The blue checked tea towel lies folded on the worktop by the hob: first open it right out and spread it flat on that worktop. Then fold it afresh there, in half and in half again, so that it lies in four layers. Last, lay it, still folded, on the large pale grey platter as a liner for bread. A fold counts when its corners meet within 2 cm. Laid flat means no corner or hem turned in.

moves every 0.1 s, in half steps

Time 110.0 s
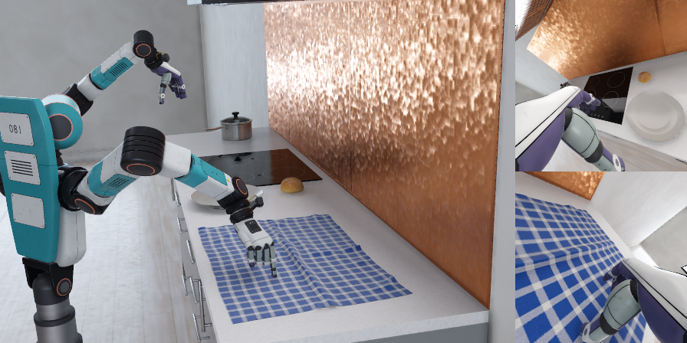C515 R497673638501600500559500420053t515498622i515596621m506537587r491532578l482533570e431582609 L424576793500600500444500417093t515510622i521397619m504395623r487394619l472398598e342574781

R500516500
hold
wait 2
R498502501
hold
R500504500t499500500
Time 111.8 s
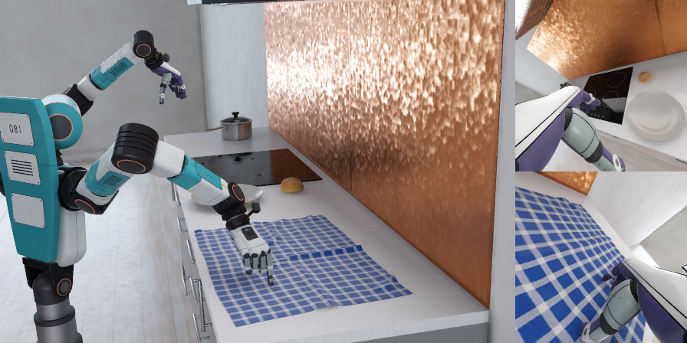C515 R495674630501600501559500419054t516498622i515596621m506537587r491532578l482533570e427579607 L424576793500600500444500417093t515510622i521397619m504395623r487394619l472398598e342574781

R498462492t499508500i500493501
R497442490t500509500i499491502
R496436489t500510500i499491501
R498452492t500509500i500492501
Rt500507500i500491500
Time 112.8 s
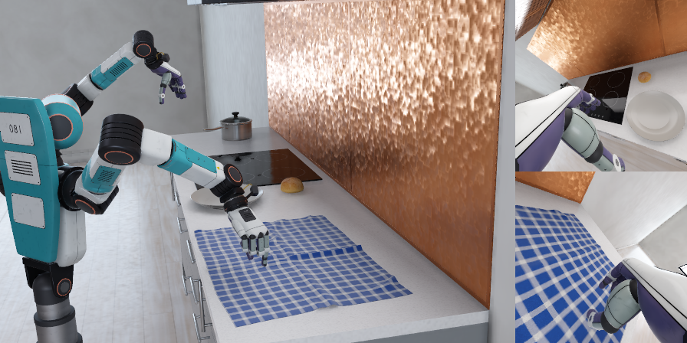C515 R494661628501600500559499419023t515518622i515576623m506536587r491532578l482533570e419574607 L424576793500600500444500417093t515510622i521397619m504395623r487394619l472398598e342574781

R501500479500510500500t500499500m500500501
R502498442500530500500t500502500i499500500m500501500e498508492
R501498401502550499500t501513498i501487499m500499497r500499497l501499498e495514485
R493498370502566499500t500501500i500501500m500500499r500499500l501500500e492516482
R479498351500576500500t500498500m500500501l500500501e492518482
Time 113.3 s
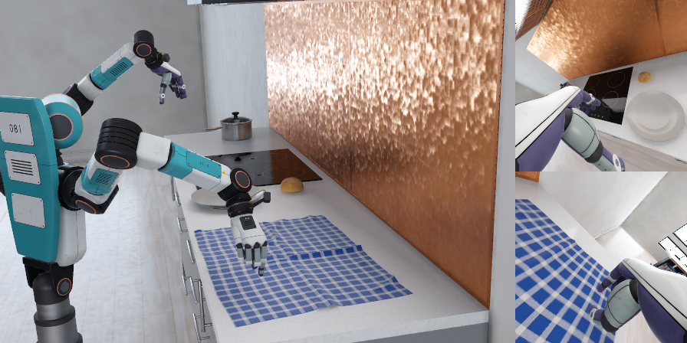C515 R494661608501600501527501404013t516524621i516567623m506536585r492531577l482532569e418576604 L424576793500600500444500417093t515510622i521397619m504395623r487394619l472398598e342574781

R465498352498580501500t499496501r500500501e492520482
R455498367499576503500e493520483
R455498393499562503500e494516487
R463498426498544501500e496510493
R479498463498524501500e499506496
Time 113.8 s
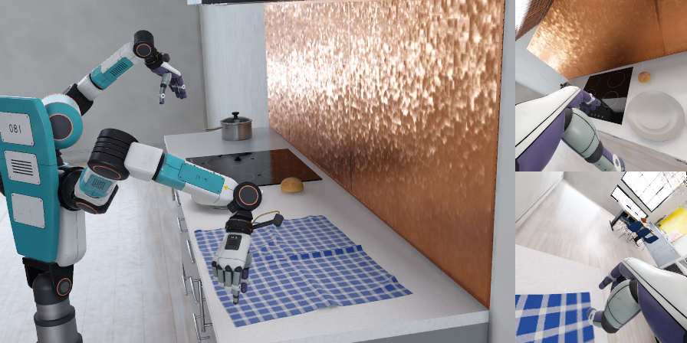C515 R484660578500600501469501405021t515520622i515575623m506536587r492531578l482532570e415581600 L424576793500600500444500417093t515510622i521397619m504395623r487394619l472398598e342574781

R494498487
hold
hold
hold
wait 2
R499500503
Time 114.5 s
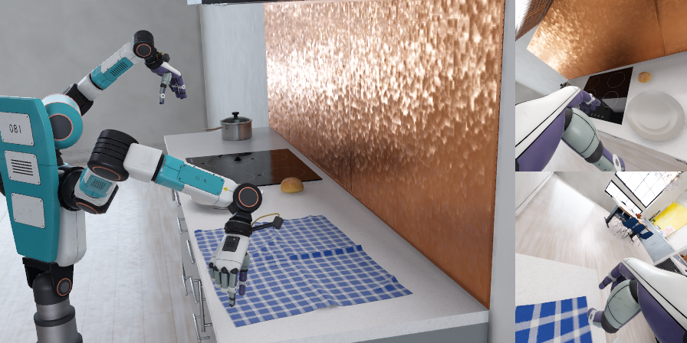C515 R482660575500600500463500407021t515520622i515575623m506536587r492531578l482532570e415581599 L424576793500600500444500417093t515510622i521397619m504395623r487394619l472398598e342574781

hold
hold
hold
R504530499502508499500
R508558499502516499500
R508562499500512500500
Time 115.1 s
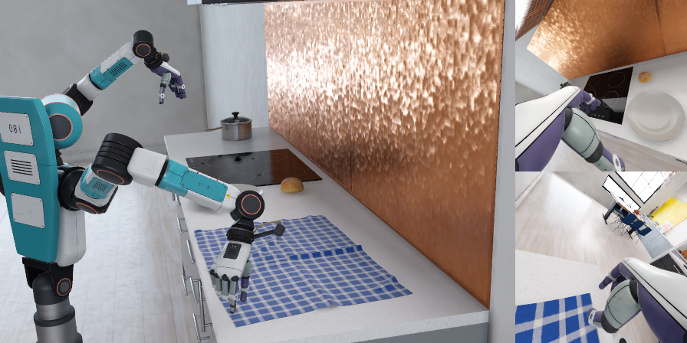C515 R483665575500600501459501409021t515520622i515575623m506536587r492531578l482532571e419584599 L424576793500600500444500417093t515510622i521397619m504395623r487394619l472398598e342574781

R504548499
R498524501
R498506501
hold
hold
hold
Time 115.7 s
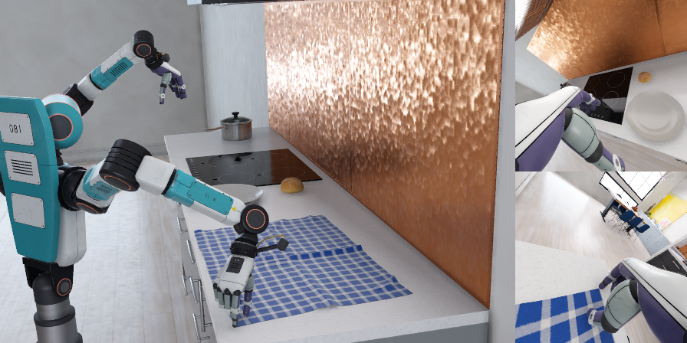C515 R484673575500600500456500410021t515520622i515575623m506536587r492531578l482532571e422587599 L424576793500600500444500417093t515510622i521397619m504395623r487394619l472398598e342574781

R500502500
R500504500
R500506500
R497506499
hold
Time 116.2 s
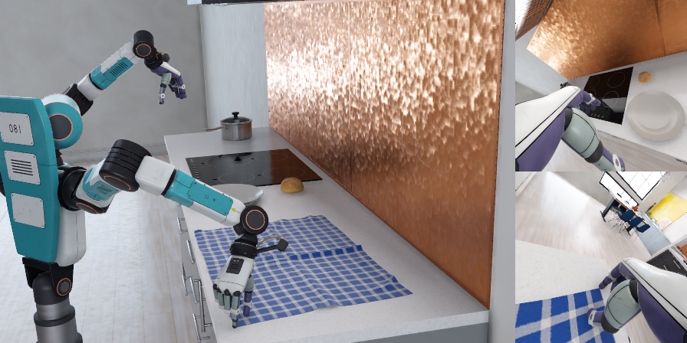C515 R484674575501600501456501410021t515519622i515575623m506536587r492531578l482532571e422587599 L424576793500600500444500417093t515510622i521397619m504395623r487394619l472398598e342574781

R500506500t501502500
R500506500500500500500t500506500i499497500
Rt501509500i500493500
Rt500510500i500490500
Rt501511498i501489499m500499498r500500498l501500499
R500508500t502522493i503478495m500498496r500499496l502499497
